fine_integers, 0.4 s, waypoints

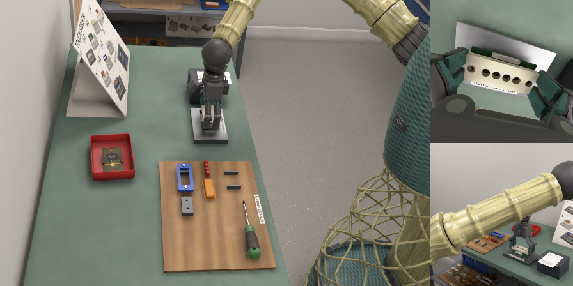R 703 -257 48, 0 0 -100, -8 -100 0, 107. Base. Camera 1035 1084 1066, -20 -75 -63, -98 18 10
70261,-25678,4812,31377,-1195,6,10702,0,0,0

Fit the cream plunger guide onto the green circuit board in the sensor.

70280,-25682,4267,31386,-1186,34,9730,1,1,-1
